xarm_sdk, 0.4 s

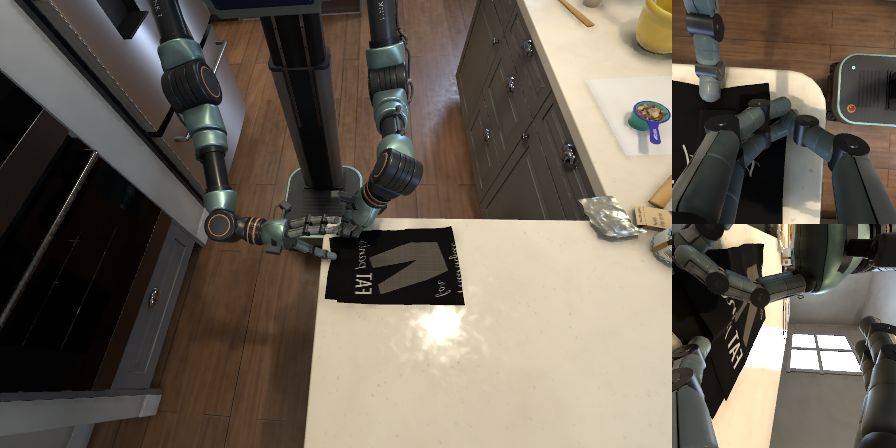R 592 163 1001, 8 99 -10, -4 10 99, 126, tips 0 -76 144, 12 74 147, -12 74 147. L 524 183 936, 4 -47 -88, -100 -2 -3, 0, tips 0 6 145, 12 -2 146, -12 -1 146. Camera 859 242 1586, -47 -11 -88, -6 99 -9
right.set_servo_cartesian([591.8, 162.9, 1001.0, 95.5, 2.7, 175.5])
right.set_gripper_position(850)
right.move_thumb(0.0, -76.1, 144.3)
right.move_index(11.5, 73.7, 146.7)
right.move_middle(-11.5, 73.7, 146.7)
left.set_servo_cartesian([524.2, 182.5, 936.0, -177.9, -28.1, -90.0])
left.set_gripper_position(0)
left.move_thumb(0.0, 5.6, 144.5)
left.move_index(11.5, -2.1, 145.9)
left.move_middle(-11.5, -1.5, 146.0)

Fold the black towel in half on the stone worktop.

right.set_servo_cartesian([591.7, 162.4, 999.5, 95.7, 2.7, 175.5])
right.move_thumb(0.0, -80.1, 142.8)
right.move_index(11.5, 73.6, 146.8)
right.move_middle(-11.5, 73.6, 146.8)
left.set_servo_cartesian([523.2, 178.7, 934.8, -177.9, -28.1, -90.0])
left.move_thumb(0.0, -0.1, 142.0)
left.move_index(11.5, 2.5, 143.9)
left.move_middle(-11.5, 3.8, 143.8)
